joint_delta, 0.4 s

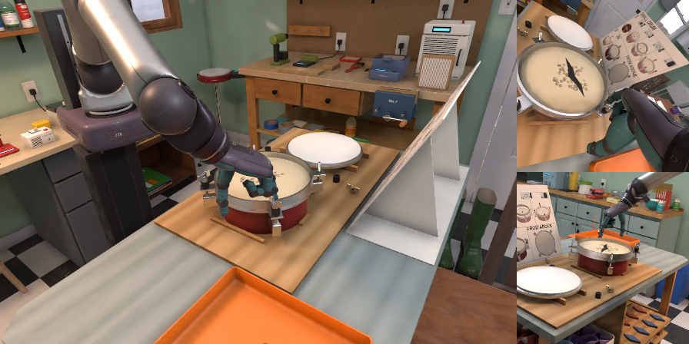R joints 16 48 9 73 36 58 -101, 634 6 115, 0 0 -100, 33 95 0, 57, tips 15 -1 124, 15 98 125, 6 43 74, -9 40 66, -21 39 59. Torso joints 755. Base. Camera 1024 -319 469, -64 58 -50, 69 72 -5

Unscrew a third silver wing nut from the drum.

R509505498489496512496497t500500500i500494501m500500499r500500499l500500500 B500500500
